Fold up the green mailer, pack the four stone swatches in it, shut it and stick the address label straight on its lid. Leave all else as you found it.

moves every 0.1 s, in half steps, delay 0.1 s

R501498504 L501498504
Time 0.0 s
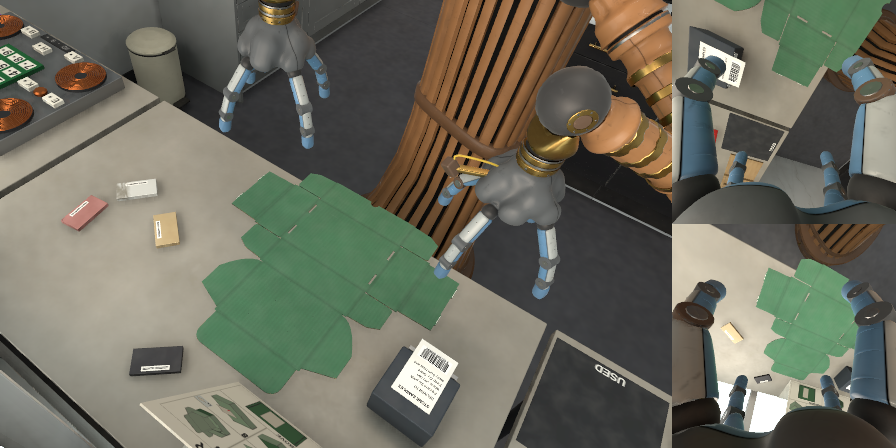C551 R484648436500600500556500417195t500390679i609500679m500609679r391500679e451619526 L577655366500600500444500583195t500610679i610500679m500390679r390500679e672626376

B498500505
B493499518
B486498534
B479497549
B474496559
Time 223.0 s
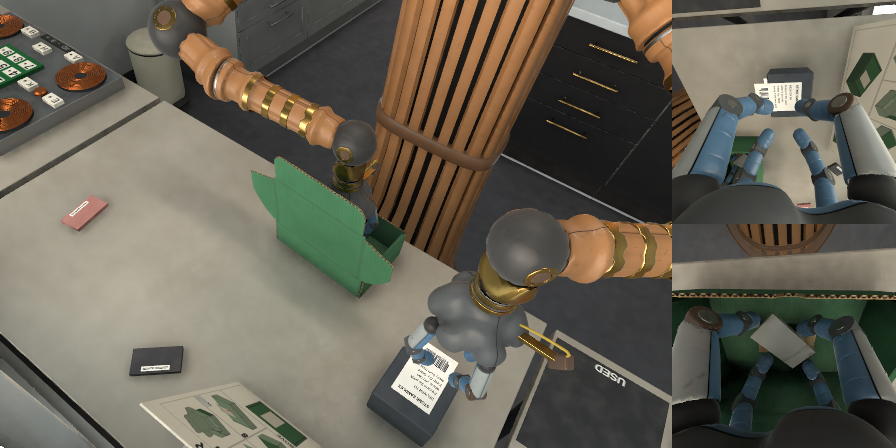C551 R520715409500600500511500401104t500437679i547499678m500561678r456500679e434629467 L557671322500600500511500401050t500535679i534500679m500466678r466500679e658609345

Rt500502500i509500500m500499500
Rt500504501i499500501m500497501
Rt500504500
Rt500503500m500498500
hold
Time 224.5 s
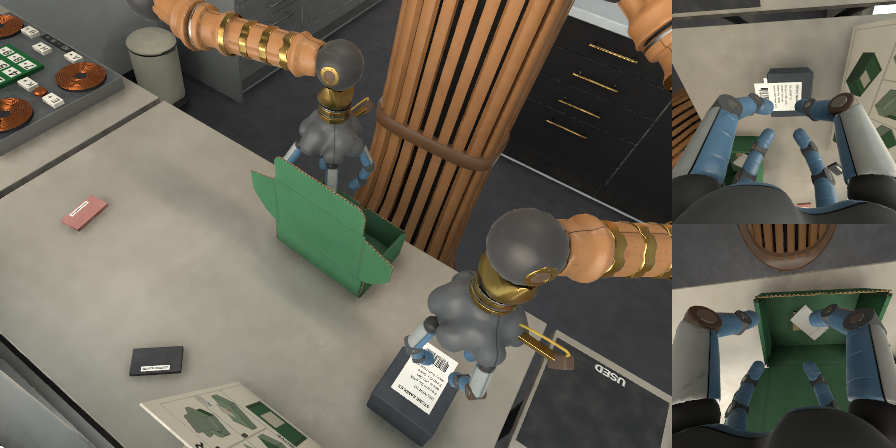C551 R507683427500600499504499400100t500440679i560500679m500560679r440500679e420615484 L557670322500600500511500401050t500535679i534500679m500466678r466500679e658609345

R425452560502510500500t500499500i501500500m500501500
R420454554502510502500
R415456549502510502500
R409458540502510500500e478440609
R404462533502510500500t500499500i501500500m500501500r498500500
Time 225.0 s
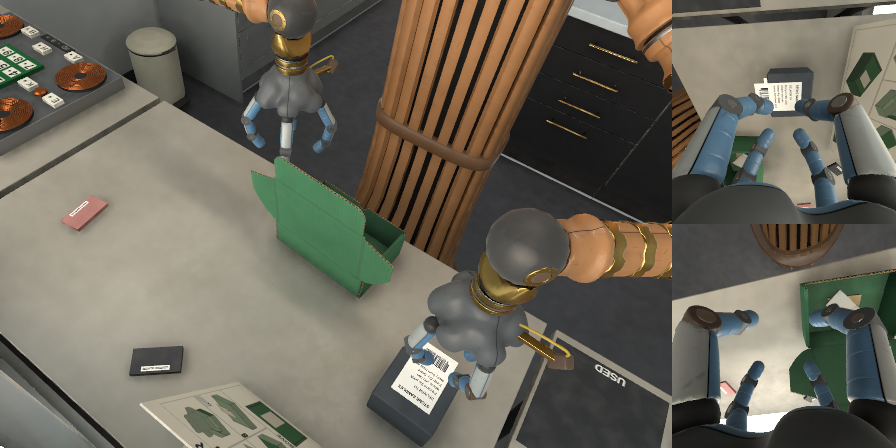C551 R485671440500600499495499400102t500439679i561500679m500561679r440500679e411602514 L557671322500600500511500401050t500535679i534500679m500466678r466500679e658609345

R402466523502510502500
R403470517500510502500
R400476511500510500500
R398480509500510500500t500499500i501500500m500501500
R397482503500510502500e506468546
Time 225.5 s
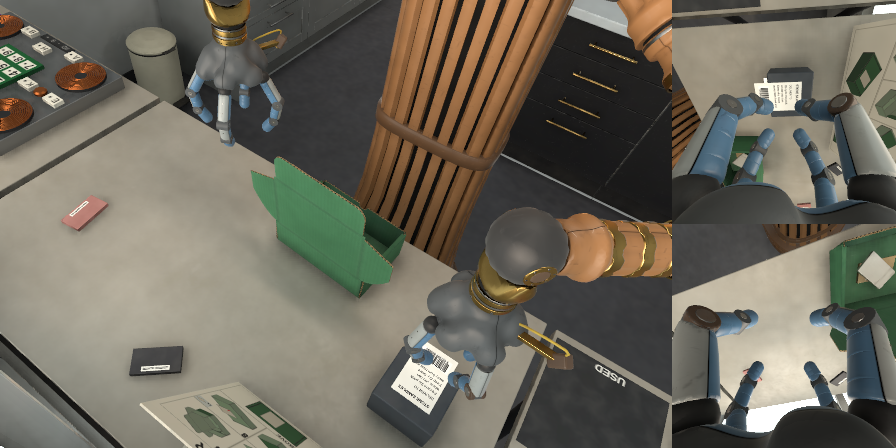C551 R457663444501600500485500401103t500438679i561500679m500561679r438500679e412591539 L557671322500600500511500401050t500535679i534500679m500466678r466500679e658609345

R394486498500510502500e503470532
R395492490500510502500e501480520
R396500487500510502500t500499500i501500500m500501500r499500500
R398506483500510502500
R399514481498510502500
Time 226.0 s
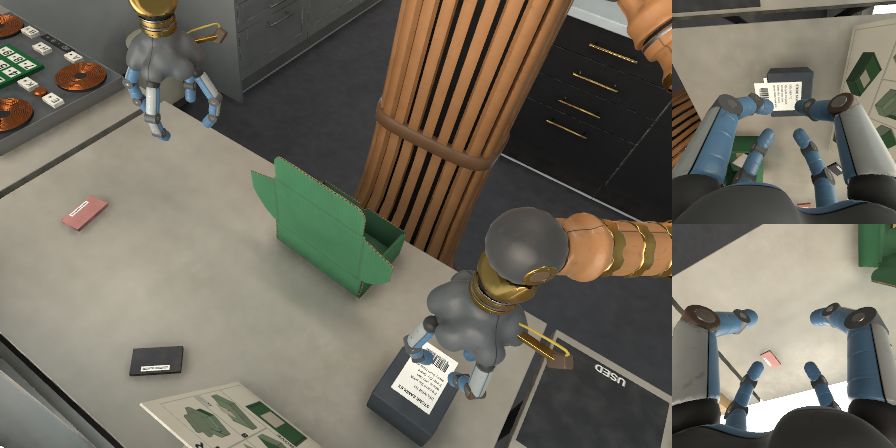C551 R427662441501600500476501403105t500437679i562500679m500562679r438500679e413586544 L557671322500600500511500401050t500535679i534500679m500466678r466500679e658609345

R403522478498510502500
R407528477500510502500t500499500i501500500m500501500r499500500e493510469
R412536474500510502500e492512463
R418542473498510502500e494518463
R420548469499510504500e492520455
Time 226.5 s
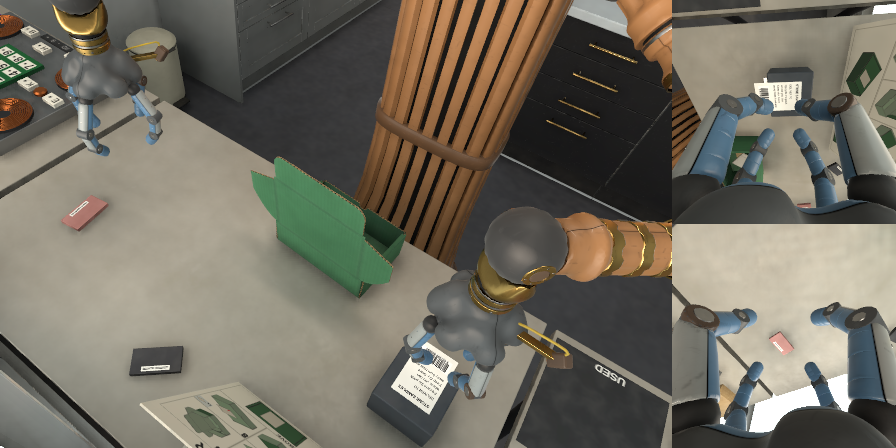C551 R401671434502600500467501406107t500436679i563500679m500563679r437500679e411589538 L557670322500600500511500401050t500535679i534500679m500466678r466500679e658609345

R417552468499510504500t500499500i501500500m500501500r499500500e493524448
R426560468498510502500e497534448
R437570474498510502500i501500500e499538447
R447576477499508504500e501540449
R454572480499508504500e504538451
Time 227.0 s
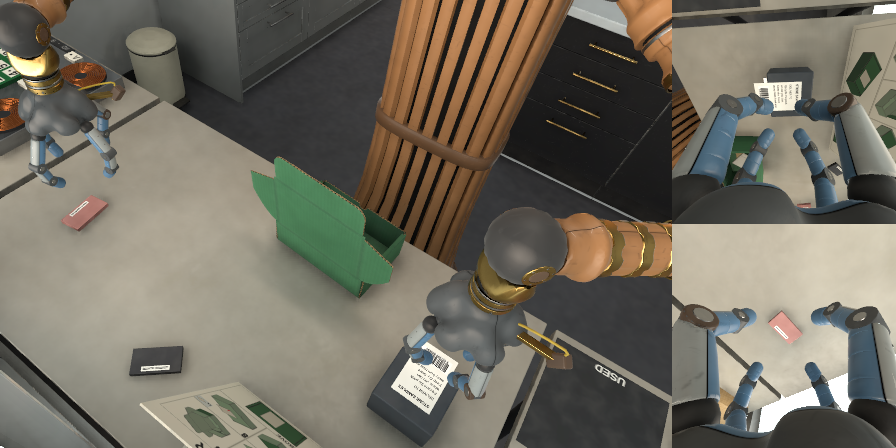C551 R381688426501600500459501409108t500436679i564500679m500564678r436500679e411598525 L557671322500600500511500401050t500535679i534500679m500466678r466500679e658609345

R467560483499506504500
R480546487499504504500
R493526493
R502506498500502502500
R504498499
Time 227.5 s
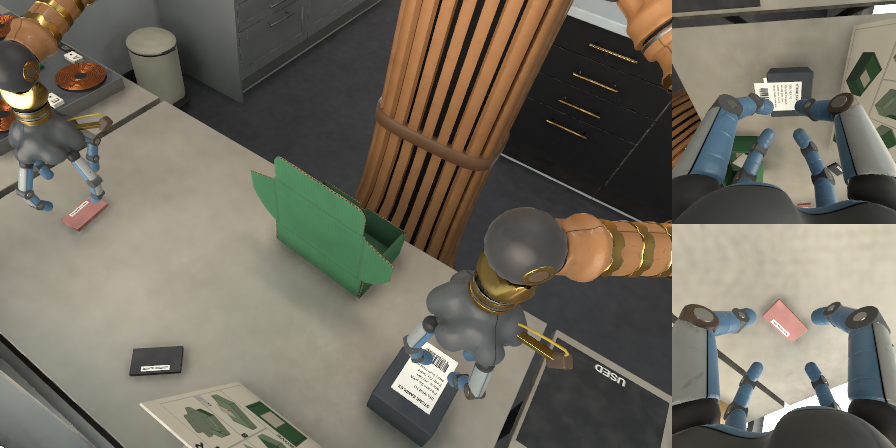C551 R375699423500600500455500411108t500436679i564500679m500564678r436500679e412603519 L557671322500600500511500401050t500535679i534500679m500466678r466500679e658609345

hold
hold
hold
R504498499
R506498499
hold
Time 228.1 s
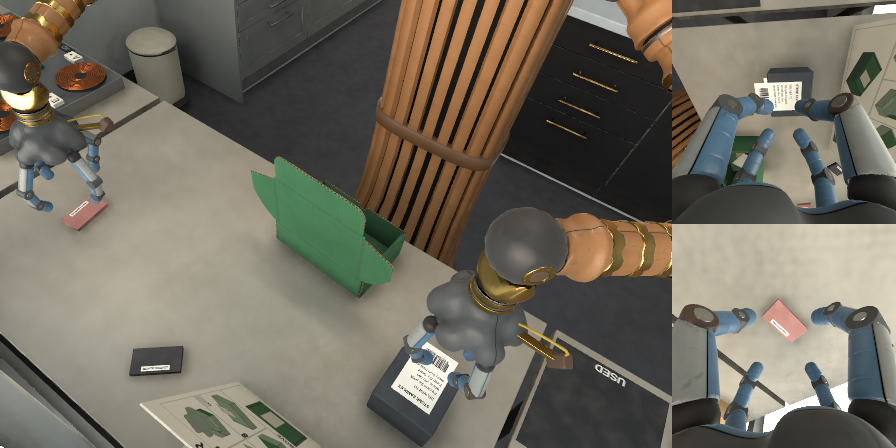C551 R375699423500600500455500411108t500436679i564500679m500564678r436500679e412603518 L557671322500600500511500401050t500535679i534500679m500466678r466500679e658609345

hold
hold
R501540504
R501580506e513540480
R503582506e512540478
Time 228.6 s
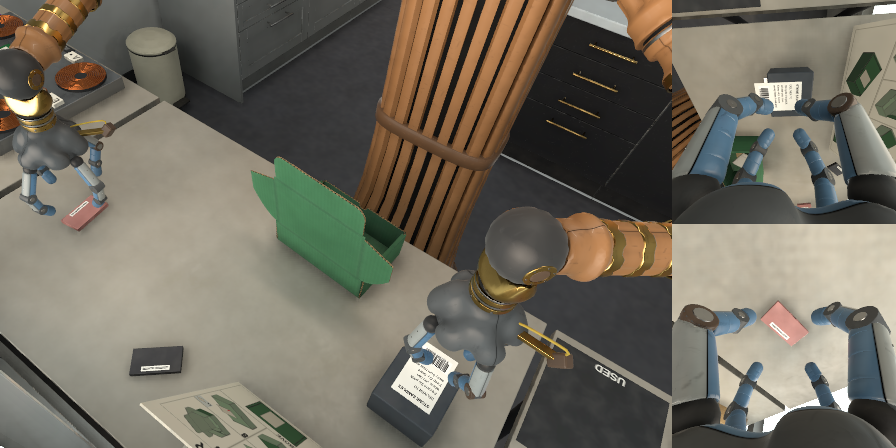C551 R375708423500600500455500411108t500436679i564500679m500564678r436500679e413607517 L557670322500600500511500401050t500535679i534500679m500466678r466500679e658609345

R503558504e511530482
R504536501e507520485
R504522501
R504510501
hold
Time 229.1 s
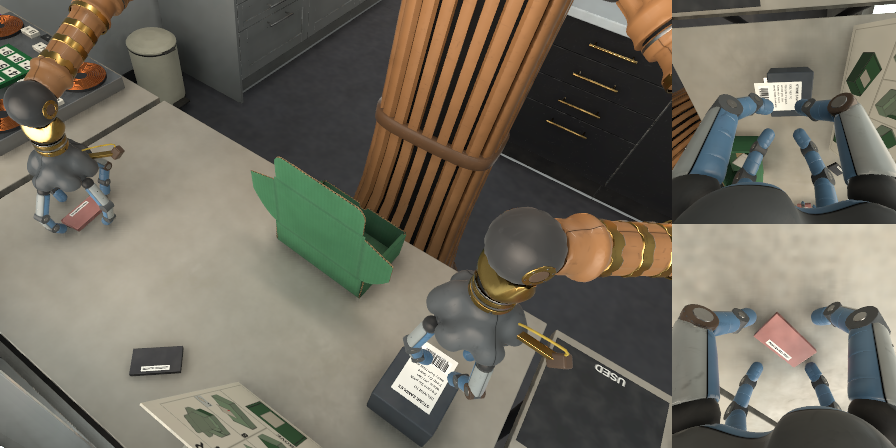C551 R376718424500600500455500411108t500436679i564500679m500564678r436500679e415612515 L557670322500600500511500401050t500535679i534500679m500466678r466500679e658609345

hold
Rt500503500i497500500m500498500r503500500
Rt500505500i495500500m500495500r505500500
Ri495500500
Rt500505500i495500500m500495500r505500500
Rt500505500i495500500m500495500r505500500
